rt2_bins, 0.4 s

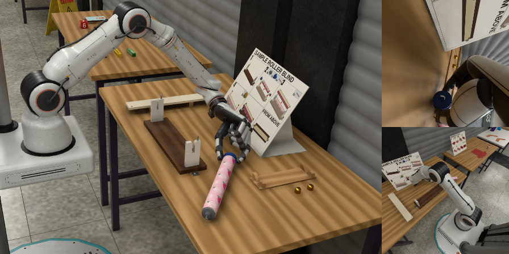R 638 -189 29, -51 -64 -58, 78 -63 1, 25, tips 21 34 176, 22 96 178, 9 64 89, -14 61 80, -31 59 73. Base. Camera -97 -1379 879, 38 79 -47, 91 -41 5

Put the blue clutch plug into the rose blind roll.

0 128 128 128 128 128 128 187 128 117 129 128 139 129 128 127 132 128 127 131 127 128 130 128 128 128
